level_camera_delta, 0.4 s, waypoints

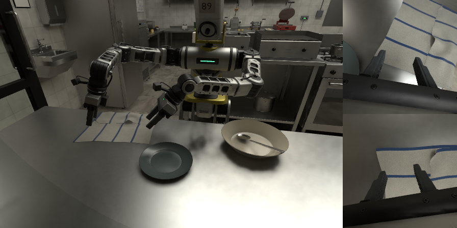R -326 382 660, -33 94 -4, -6 2 100, 55. L -91 386 644, -70 71 -7, -11 -1 99, 58. Camera 453, -1 48 88, 100 1 0

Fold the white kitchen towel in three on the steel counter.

R488502462502493527501 L520504466502496500494
